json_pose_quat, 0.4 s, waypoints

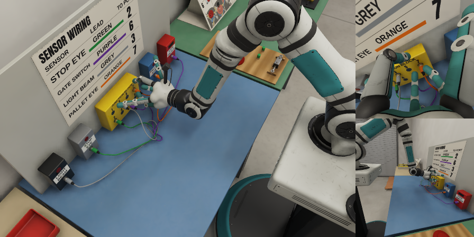R 697 71 134, 97 -5 -25, -25 -15 -96, 41, tips 0 -28 147, 113 -37 129, 17 23 146, -16 23 146, -111 -36 131. Base. Camera 207 618 958, 30 -49 -82, -86 -51 -1
{"arm": {"position": [0.697, 0.071, 0.134], "rotation": [0.384, -0.589, 0.527, -0.477], "gripper": 0.041, "thumb": [0.000, -0.028, 0.147], "index": [0.113, -0.037, 0.129], "middle": [0.017, 0.023, 0.146], "ring": [-0.016, 0.023, 0.146], "little": [-0.111, -0.036, 0.131]}, "base": [0.000, 0.000, 0.000]}

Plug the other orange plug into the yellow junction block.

{"arm": {"position": [0.665, 0.070, 0.160], "rotation": [0.368, -0.599, 0.540, -0.464], "gripper": 0.046, "thumb": [0.000, -0.030, 0.147], "middle": [0.019, 0.025, 0.146], "ring": [-0.018, 0.025, 0.147], "little": [-0.114, -0.037, 0.128]}}
